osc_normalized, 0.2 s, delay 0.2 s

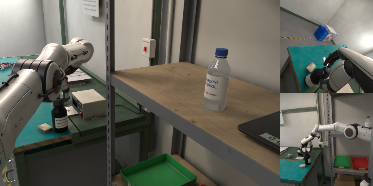R -232 802 162, -5 15 -99, -97 23 9, 58, tips 22 26 177, 34 106 178, 8 106 178, -14 57 90, -30 55 81. Camera 368 -183 625, -20 91 -36, 97 23 3

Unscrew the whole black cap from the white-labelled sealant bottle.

[0.003, -0.002, 0.004, -0.089, 0.026, -0.199, 0.15, 0.000, 0.000, 0.000, 0.000, 0.000, 0.000, 0.000, 0.000, 0.000, 0.003, 0.001, 0.011, -0.003, 0.005, 0.011]
